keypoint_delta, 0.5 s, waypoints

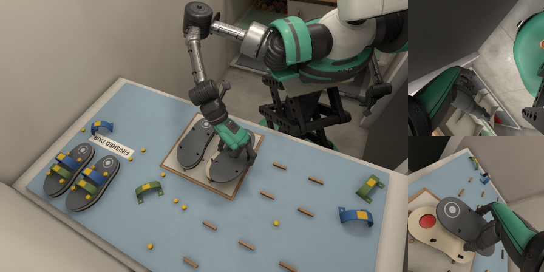R 25 661 392, -12 97 -19, 86 1 -50, 82, tips 16 -1 125, 24 96 127, 6 96 125, -10 42 56, -22 42 51. L 663 993 872, -37 61 70, -82 -57 7, 96, tips 15 12 123, 21 -106 124, 4 -106 125, -13 -107 122, -28 -104 102. Base. Camera 1596, -8 81 58, 99 10 0

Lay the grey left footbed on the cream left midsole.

R483523535514501493487501509t500518501i500495501m500485499r500500501l501500500 L500500500 B500500500
